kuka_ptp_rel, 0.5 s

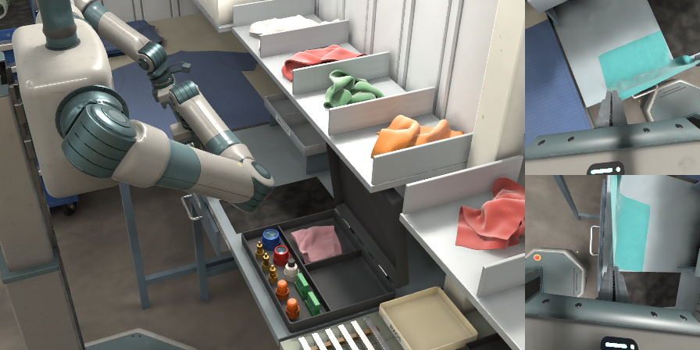R joints 50 -11 -85 100 38 -101 14, 385 244 122, 20 15 -97, 98 -8 19, 2. L joints 74 92 -112 131 50 -48 40, 384 462 124, 30 -7 -95, -25 -97 0, 2. Torso joints 783. Base. Camera 7 -1286 1191, 28 77 -58, 94 -35 -2

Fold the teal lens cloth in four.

R: PTP_REL {A1 1.67, A2 -1.06, A3 2.20, A4 -10.18, A5 5.08, A6 1.34, A7 -6.90}
R: GRIP(0.0)
L: PTP_REL {A1 0.61, A2 -7.58, A3 1.50, A4 -8.02, A5 9.66, A6 -3.13, A7 -13.64}
L: GRIP(0.0)
